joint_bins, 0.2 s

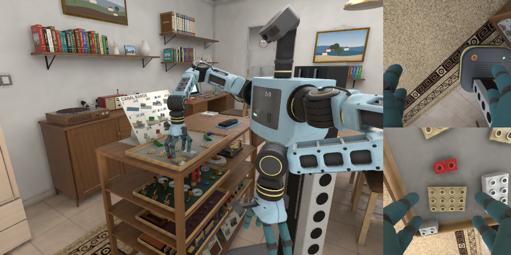R joints -60 142 51 112 -74 64 28, 422 -165 52, 0 1 -100, -83 -56 0, 71, tips 19 -44 131, 19 44 131, -19 44 131, -19 -44 131. L joints 71 101 -92 138 -103 74 -51, 283 342 -1, 0 0 -100, 0 -100 0, 112, tips 19 66 131, 19 -66 131, -19 -66 131, -19 66 131. Torso joints 668. Base. Camera 544 734 421, -19 -94 -27, -98 20 -2

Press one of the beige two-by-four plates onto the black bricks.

124 130 126 127 125 124 130 164 128 128 128 128 128 128 128 128 128 128 128 128 128 128 128 128 128 128 128 255 128 128 128 128 128 128 128 128 128 128 128 128 128 128 128 128
